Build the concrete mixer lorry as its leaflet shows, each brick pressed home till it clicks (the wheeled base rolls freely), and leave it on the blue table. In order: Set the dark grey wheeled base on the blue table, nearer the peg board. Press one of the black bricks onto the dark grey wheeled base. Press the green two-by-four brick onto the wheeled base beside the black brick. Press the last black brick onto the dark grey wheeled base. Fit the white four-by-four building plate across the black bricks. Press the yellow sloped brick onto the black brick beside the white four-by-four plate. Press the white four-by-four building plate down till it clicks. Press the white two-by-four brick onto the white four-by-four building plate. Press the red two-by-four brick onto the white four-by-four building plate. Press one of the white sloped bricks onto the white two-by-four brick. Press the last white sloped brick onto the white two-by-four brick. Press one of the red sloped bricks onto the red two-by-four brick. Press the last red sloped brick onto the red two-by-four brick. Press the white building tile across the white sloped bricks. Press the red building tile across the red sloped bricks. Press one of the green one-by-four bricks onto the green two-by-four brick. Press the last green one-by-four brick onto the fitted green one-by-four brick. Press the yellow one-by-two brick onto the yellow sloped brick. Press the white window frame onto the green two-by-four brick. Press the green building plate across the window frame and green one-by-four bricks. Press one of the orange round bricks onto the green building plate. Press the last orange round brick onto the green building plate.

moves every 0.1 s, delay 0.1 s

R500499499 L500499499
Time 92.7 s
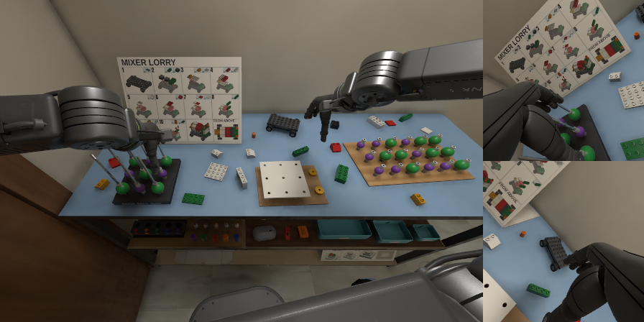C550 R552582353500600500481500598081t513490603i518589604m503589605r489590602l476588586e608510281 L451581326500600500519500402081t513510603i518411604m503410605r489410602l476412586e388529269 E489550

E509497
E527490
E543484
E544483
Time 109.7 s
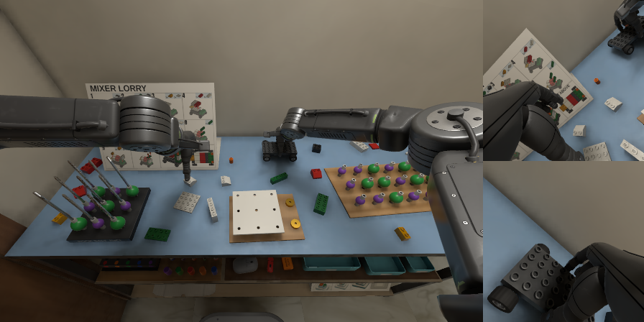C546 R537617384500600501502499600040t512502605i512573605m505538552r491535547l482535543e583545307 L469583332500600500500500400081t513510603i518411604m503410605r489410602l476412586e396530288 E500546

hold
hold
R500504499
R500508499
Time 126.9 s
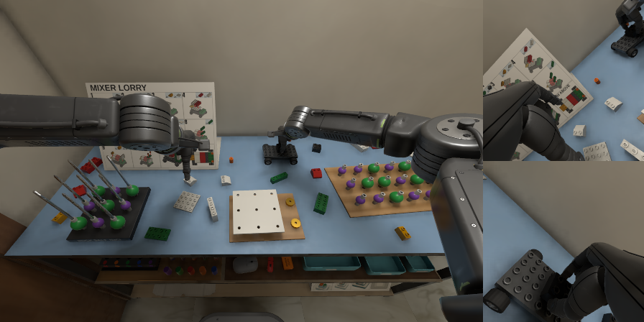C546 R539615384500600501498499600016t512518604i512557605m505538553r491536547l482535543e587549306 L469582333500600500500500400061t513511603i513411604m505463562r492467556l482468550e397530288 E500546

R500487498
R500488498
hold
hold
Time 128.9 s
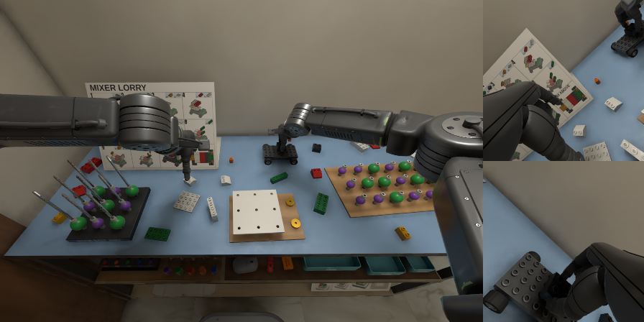C546 R539614384500600501498499600016t513518604i512557605m505538553r491536547l482535543e587548305 L469582332500600500500500400061t513511603i513411604m505463562r492467556l482468550e396530288 E500546

R500506499
R500506499
R500506499
hold
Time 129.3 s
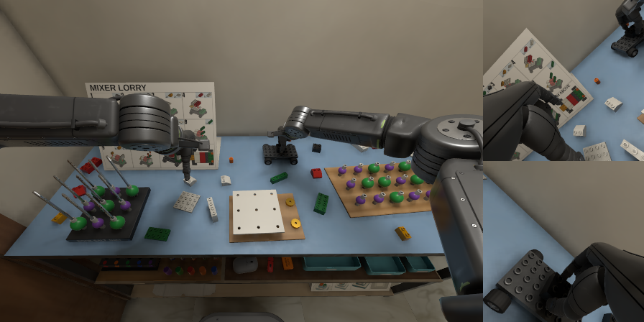C546 R538616384500600501498499600016t513518604i512557605m505538553r491536547l482535543e587549305 L469582332500600500500500400061t513511603i513411604m505463562r492467556l482468550e396530288 E500546

hold
R501503499499500500500
R501503499
hold
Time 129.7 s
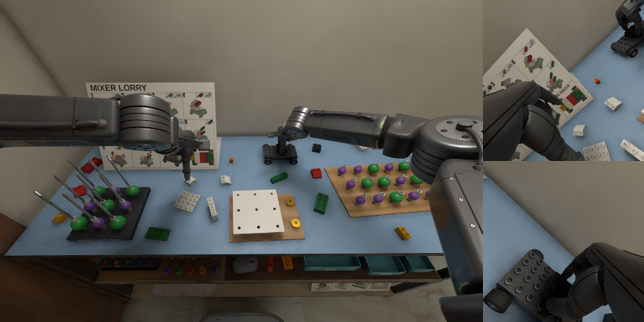C546 R538616384500600501498499600016t513518604i512557605m505538553r491536547l482535543e587550306 L469582333500600500500500400061t513511603i513411604m505463562r492467556l482468550e397530288 E500546

hold
R500504499t502525492i504477491
Rt503534486i506468485
R500505499t503535485i506467484
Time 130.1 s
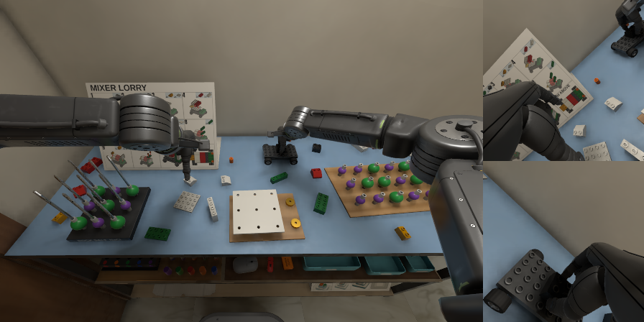C546 R538616384500600500498500600016t513518604i512556605m505538553r491536547l482535543e586550306 L469582333500600500500500400061t513511603i513411604m505463562r492467556l482468550e397530288 E500546

R501506499t504536485
R501508499t503535486i506467484
R501510499
R501510499
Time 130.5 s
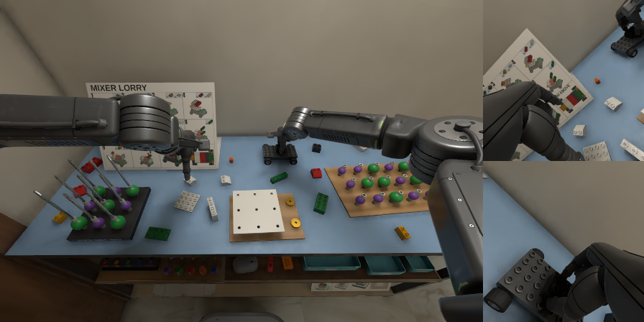C546 R538617385500600500498500600015t513519604i513556605m505538553r491536547l482535543e586550306 L469582333500600500500500400061t513511603i513411604m505463562r492467556l482468550e397530288 E500546

R501510499
hold
hold
R502510499
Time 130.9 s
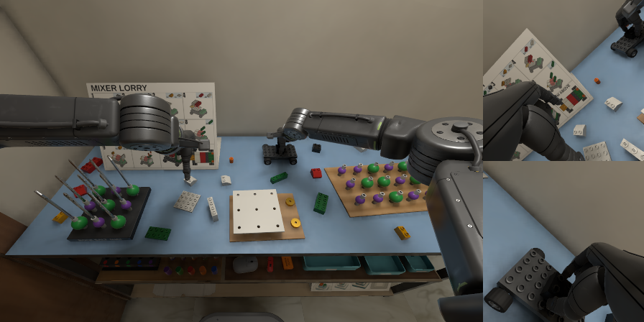C546 R538617385500600501498499600015t513519604i513556605m505538553r491536547l482535543e586551307 L470582333500600500500500400061t513511603i513411604m505463562r492467556l482468550e397530289 E500546

hold
hold
R503509499499501500500t502519495i503482494
Rt500499500i500499500
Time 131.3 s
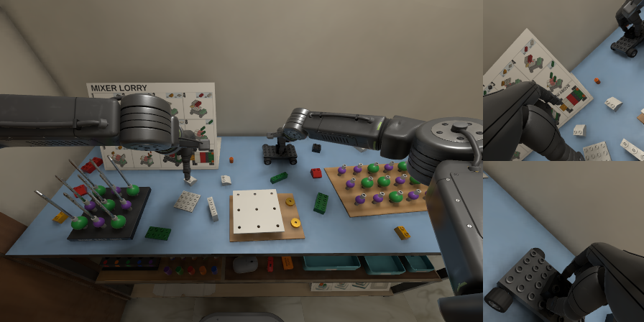C546 R538617385500600501498499600015t513519604i513556605m505538553r491536547l482535543e586551307 L470582333500600500500500400061t513511603i513411604m505463562r492467556l482468550e397530289 E500546

Ri500501500
Rt500498500i500501500
Rt500497501i500501500
R503506497500501499500t501496501i501502500
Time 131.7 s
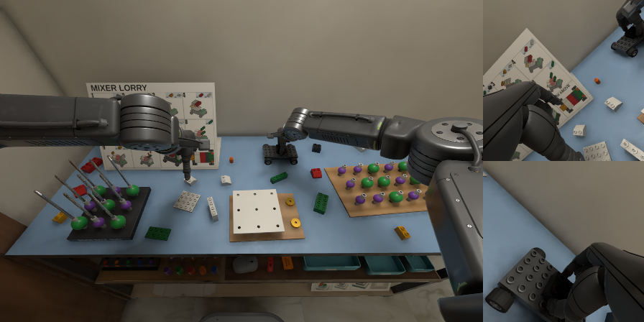C546 R538617385500600500499500600017t512518603i512559605m505538553r491536547l482535543e586551307 L470582333500600500500500400061t513511603i513411604m505463562r492467556l482468550e397530289 E500546

R508496486500503499500t501490501i500509500m500499504r500498502l500500502
R514486471500507500500t501483501i501516500m500500505r501497503l500499503e523484488
R521484453500511500500t501473500i501523499m500500505r500500504l501498505
R527487439501514501500t500478499i501524497m500500505r500500503l500499503
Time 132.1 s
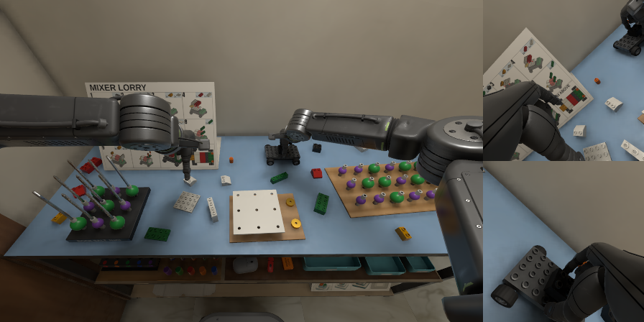C546 R541616379501600499503501600033t513508605i513571606m505537556r492534549l481534545e589549304 L470583332500600500500500400061t513511603i513411604m505463562r492467556l482468550e397530287 E500546

R530495431500516500500t500488500i501518497m500500504r500500502l500500503
R532502429500517500500t500497500i500507499m500499504r500500502l500500502e541496468
R532505429499518500500i499499501
R531506429499518500500i499494502r500500502
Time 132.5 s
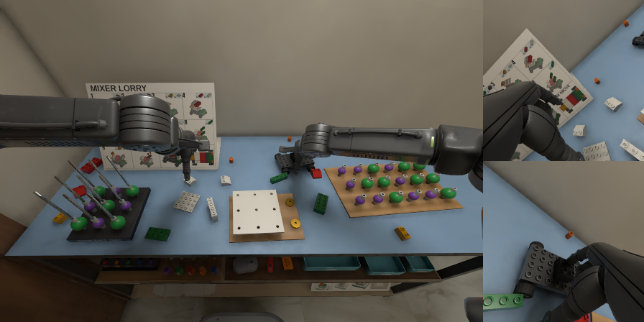C546 R550614360500600501519499598060t513492604i514594602m505537561r491534552l482533548e602546295 L469582332500600500500500400061t513511603i513411604m505463562r492467556l482468550e396530288 E500546

R531507428499518500500i499492503l501500501
R530507431498517500500i499490503r500500502
R526507439498515500500i499487504e524506470
R521507450497512500500i498484505l500500501
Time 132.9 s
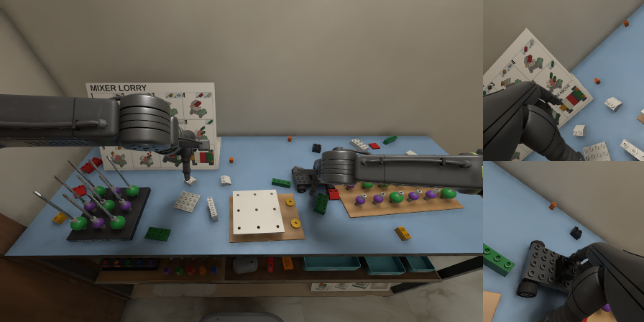C546 R559615339500600502537498593059t513494604i514596601m505536562r492534554l482533549e614547284 L469582332500600500500500400061t513511603i513411604m505463562r492467556l482468550e396530288 E500546

R514507466497508500500i498482506
Ri497481506
Ri498482504
Ri497483504
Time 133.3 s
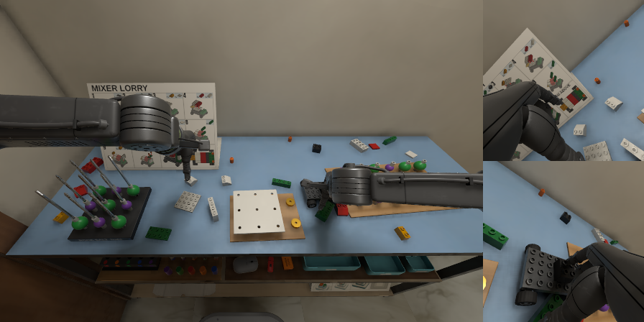C546 R563615330501600503544497590056t513494604i514589604m505536562r491534555l482533550e619548279 L470583333500600500500500400061t513511603i513411604m505463562r492467556l482468550e397530289 E500546

Ri497484503
Ri497483503
hold
Ri498484503
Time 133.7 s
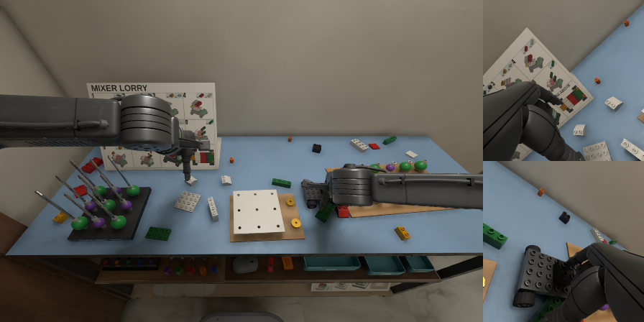C546 R563615330501600503544496590055t513494604i513587605m505536562r491534555l482533550e619548278 L470583333500600500500500400061t513511603i513411604m505463562r492467556l482468550e397530289 E500546

Ri498483503
Ri499483503
hold
hold
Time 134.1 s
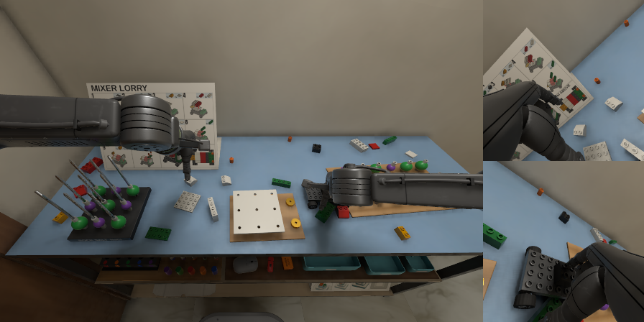C546 R563615330502600503544496590055t513494604i511586605m505536562r491534555l482533550e619548278 L470583333500600500500500400061t513511603i513411604m505463562r492467556l482468550e397530289 E500546

Ri501483503
R502509497496501502500
Ri502482504
hold
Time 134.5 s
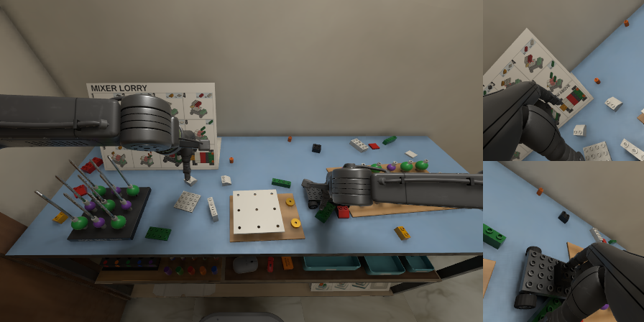C546 R563615330502600503544496590055t513494604i510586604m505536562r491534555l482533550e619548278 L470583333500600500500500400061t513511603i513411604m505463562r492467556l482468550e397530289 E500546

Ri502482504
Ri502482503
Ri502483503
hold
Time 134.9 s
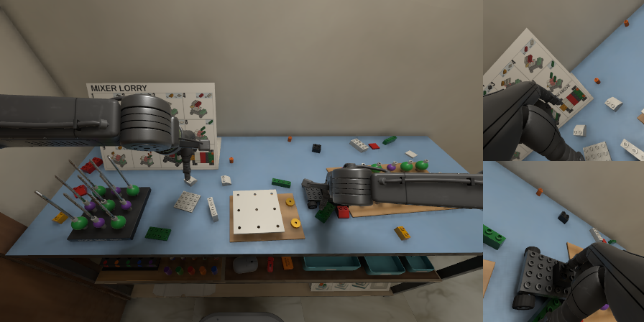C546 R563615330501600504545496589054t513494604i512583605m505536562r491534555l482533550e619548278 L470583333500600500500500400061t513511603i513411604m505463562r492467556l482468550e397530289 E500546

hold
Ri500486502
Ri500487502
Ri500488502
